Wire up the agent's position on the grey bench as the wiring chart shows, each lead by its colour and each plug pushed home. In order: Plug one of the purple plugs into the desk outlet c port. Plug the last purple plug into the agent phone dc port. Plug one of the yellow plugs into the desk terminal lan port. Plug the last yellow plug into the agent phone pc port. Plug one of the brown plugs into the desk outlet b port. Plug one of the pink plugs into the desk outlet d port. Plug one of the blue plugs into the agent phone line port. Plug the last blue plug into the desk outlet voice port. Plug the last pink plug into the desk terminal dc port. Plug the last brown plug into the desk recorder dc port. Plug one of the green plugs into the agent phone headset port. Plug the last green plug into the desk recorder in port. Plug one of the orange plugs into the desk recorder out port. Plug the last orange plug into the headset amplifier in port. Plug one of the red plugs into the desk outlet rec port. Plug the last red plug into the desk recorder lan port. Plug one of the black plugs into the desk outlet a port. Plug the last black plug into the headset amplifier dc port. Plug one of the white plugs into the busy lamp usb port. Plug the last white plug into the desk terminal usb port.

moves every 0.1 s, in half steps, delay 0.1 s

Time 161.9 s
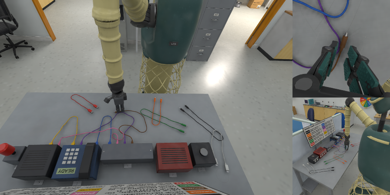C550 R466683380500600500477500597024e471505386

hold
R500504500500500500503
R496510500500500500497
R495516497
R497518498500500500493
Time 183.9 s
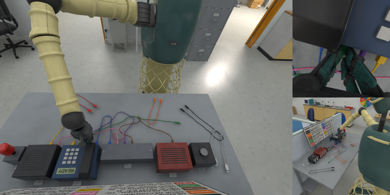C550 R429683324500600501400500497011e404541405

R501502487
R500502488
R500502488
R501502487
R500500484
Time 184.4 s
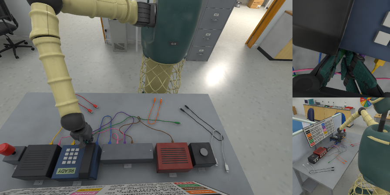C550 R429683323500600501400500497011e405541405

hold
hold
hold
R500500493e495502504
R501500498497500501514
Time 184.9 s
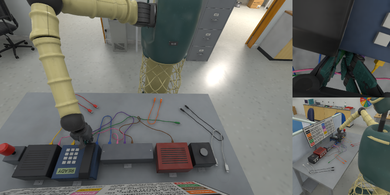C550 R429683323500600501400500497011e405542405

R500500500497500501512
hold
R500500504
hold
hold
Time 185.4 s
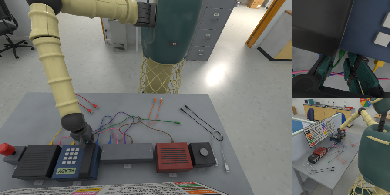C550 R429683323500600500400500497023e404541405

hold
R502482504
R507462511
R524450526500494500500
R541452540500486500504e492462530
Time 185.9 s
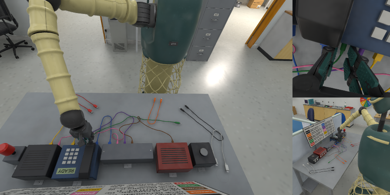C550 R431677326500600500400500495023e404536409

R553460545500480500500
R560470544500478500500
R567478539502476501500e510474503
R573486533502476501500
R575494526503476499500
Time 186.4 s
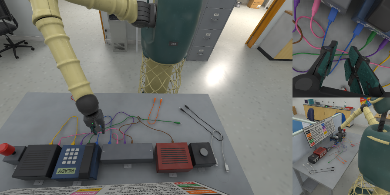C550 R447669337499600500403499475027e405528412

R579498519501474498500
R581500515501474498503e530492473
R582498518500476500503
R578498520500476500497e535492472
R581498520500476500496
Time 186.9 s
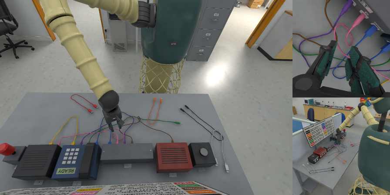C550 R469669342499600500412499452025e415524404

R579498519501476498500e535494472
R580496514501476498500
R580498514501474498500e541498469
R582502513500474500500
R583500516500476500500e547498467
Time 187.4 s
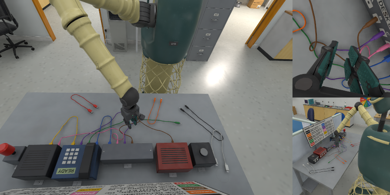C550 R491669346500600500426500433026e428522395

R581496515500476500500
R578498518501476498500
R578500518499476497504e547502472
R579502516498476499500
R580502514500476500500e552504470
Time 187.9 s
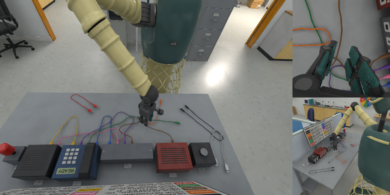C550 R513669351500600500443500418030e442521387

R583504516501476498500
R580508517501476498497
R580510517500478500500e562510469
R582514518500478500500
R582518518500478500500
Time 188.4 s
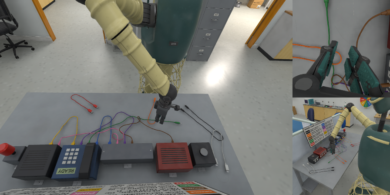C550 R535671355499600500462500407027e459523378

R580520517499478497500e565520473
R578518518499480497500
R574518516500480500500e560522477
R567522512500482500500
R557530510501486498500
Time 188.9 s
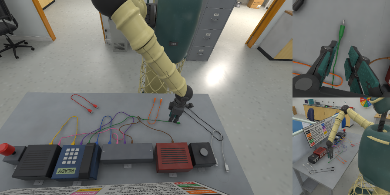C550 R555677359500600500481500402027e477529372

R531532507
R508530502498498499500
R497518501
R499506502e495508497
hold
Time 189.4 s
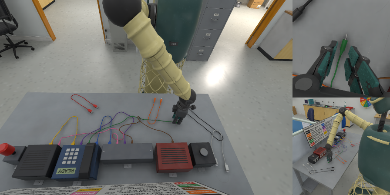C550 R559683360500600500484500401027e482533369

hold
R497506498
R494514499500498500500
R492522498
R495526497
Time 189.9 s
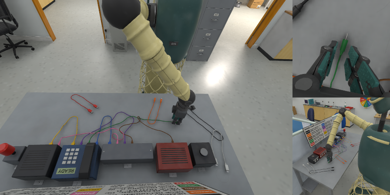C550 R558686360500600500485500401027e482535368

R498522496
R499516497
hold
hold
R501502503500500500490
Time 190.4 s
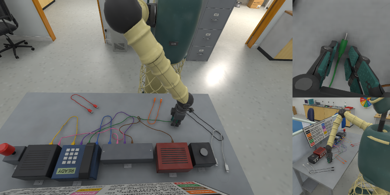C550 R558689359500600500485500401027e483537367

R501502503500500500490
R500502500500500500490
R500502500500500500484
hold
hold
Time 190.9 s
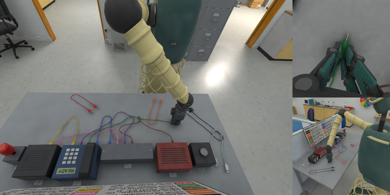C550 R558689359500600500485500401011e483537367

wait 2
R500488496500502500500
R501474491500508500500e485488505
R499460481500516500500
R497454473500524500500
R492460470500530500500
